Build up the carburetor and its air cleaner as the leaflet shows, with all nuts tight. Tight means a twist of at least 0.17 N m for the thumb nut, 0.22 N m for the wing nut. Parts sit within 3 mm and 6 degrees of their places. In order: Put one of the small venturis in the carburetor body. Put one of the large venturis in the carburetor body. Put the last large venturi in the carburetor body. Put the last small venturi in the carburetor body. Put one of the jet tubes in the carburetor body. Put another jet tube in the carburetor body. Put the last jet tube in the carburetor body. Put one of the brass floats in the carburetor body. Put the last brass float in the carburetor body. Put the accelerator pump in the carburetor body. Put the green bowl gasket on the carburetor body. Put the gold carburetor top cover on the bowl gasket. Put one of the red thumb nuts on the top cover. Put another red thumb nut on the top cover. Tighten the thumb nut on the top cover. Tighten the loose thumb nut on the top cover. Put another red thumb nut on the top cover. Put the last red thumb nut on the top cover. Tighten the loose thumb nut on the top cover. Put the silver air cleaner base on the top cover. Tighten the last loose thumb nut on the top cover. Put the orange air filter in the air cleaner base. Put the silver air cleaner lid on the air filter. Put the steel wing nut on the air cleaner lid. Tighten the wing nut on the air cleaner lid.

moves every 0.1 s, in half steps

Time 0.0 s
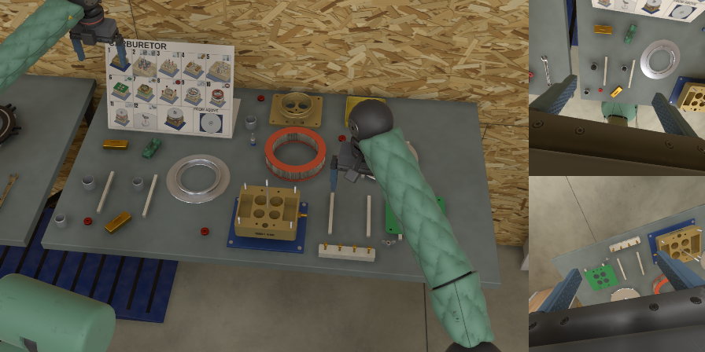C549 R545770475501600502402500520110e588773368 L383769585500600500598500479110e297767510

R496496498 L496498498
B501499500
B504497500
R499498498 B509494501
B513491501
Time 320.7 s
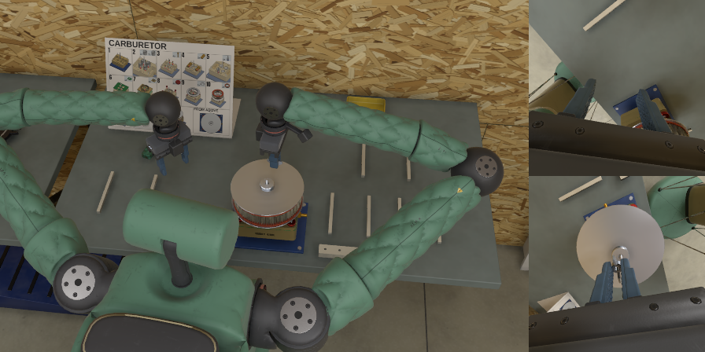C549 R496803523498600501482500402013e617778491 L430822537500600501578500562060e305769531

R445542508500440500500e459536561
R466550503501450502500e476544540
R483546500501462502500e488544525
R493534497501478502500e496534512
R501522497500490500500
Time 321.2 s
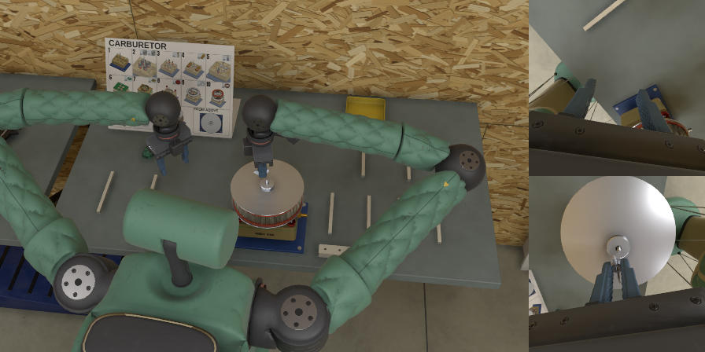C549 R490815524497600500516500401013e610785501 L430822537500600501578500562060e305769531

R501510497500496500500
R501502497
hold
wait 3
R505498497
R507498496
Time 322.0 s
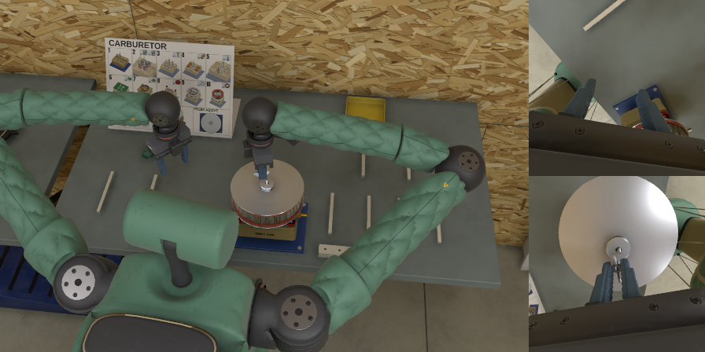C549 R490816524497600500517500401013e611787501 L430822537500600501578499562060e304769530

hold
hold
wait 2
R505498497
R507500496
R508502494
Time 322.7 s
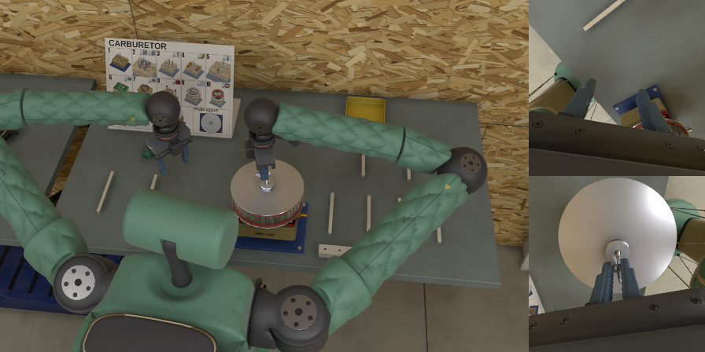C549 R491816524497600500517500401013e612787500 L430822537500600501578499562060e304769530

R509502496
R511500495
R508502494
R506504494
R502508496
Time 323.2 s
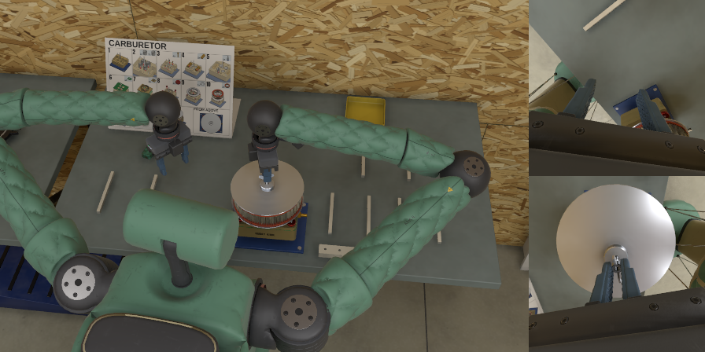C549 R493818523497600500517500401013e613788499 L430822537500600501578499562060e304769530

R501508497
R501510497
R501510497
R499514496
R499510496
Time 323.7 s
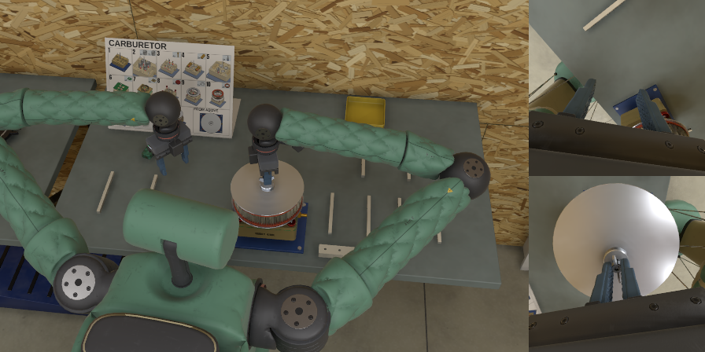C549 R493820523498600500517500401013e614790499 L430822537500600501578500562060e304769530

R499506496
R498502497
hold
hold
R498502497
R498504497500508500500
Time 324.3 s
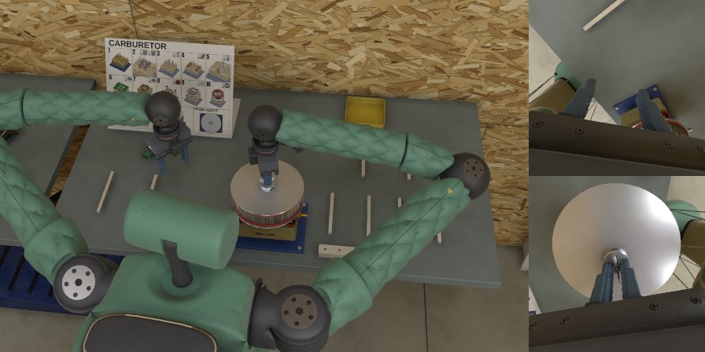C549 R493821523498600500517500401013e614790499 L430822537500600501578500562060e304769530

R498504497500546500500
R496504498500588500500e506482494
R498504497500608500500
R499504498500616500500
R499504498500614500500e503476491
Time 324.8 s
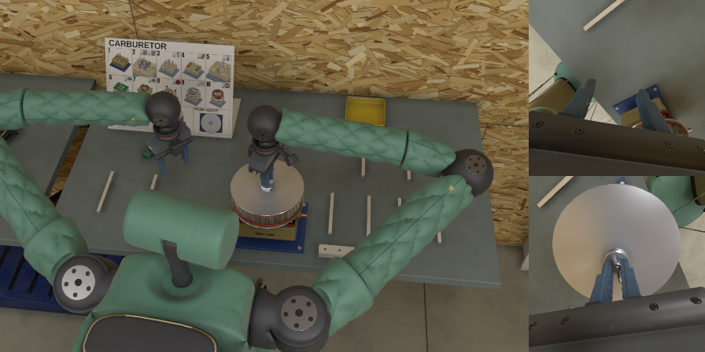C549 R492821524499600501449500414013e614785497 L430822537500600501578500562060e304769531

R499504498501616502500
R497504499501614502500
R497504499500616500500e502474492
R500504500500616500500
R499504498500618500500
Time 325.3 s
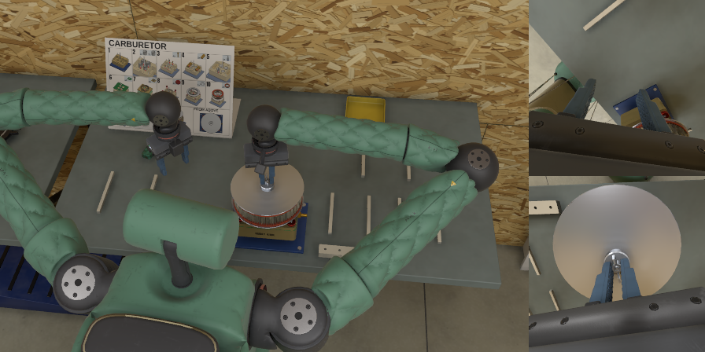C549 R491821525500600502400500499013e614776494 L430822537500600501578500562060e305769531

R500504500500618500500e501476490
R499504498502616499500
R501504497502614499500e498470489
R501504497501614502500
R501504497501614502500
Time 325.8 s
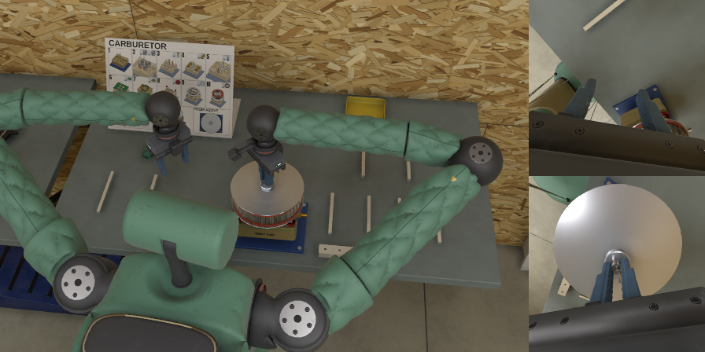C549 R492821527502600501448500585013e614767491 L430822537500600501578500562060e304769531

R501504497500610500539e496470491
R502504496500570500500
R502504496500528500500
hold
R501496497502492499500
